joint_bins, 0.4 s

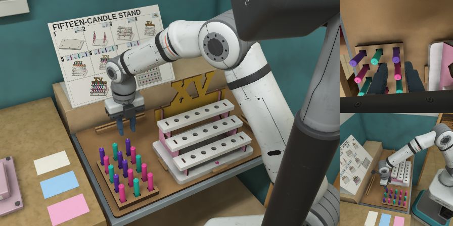R joints -45 32 94 0 54 21, 462 403 935, 0 0 -100, 40 -91 0, 29. Torso joints 455. Base. Camera -337 339 1609, 79 -7 -61, -8 -100 1

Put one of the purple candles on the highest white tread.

128 132 130 128 123 128 67 128 128 128 128
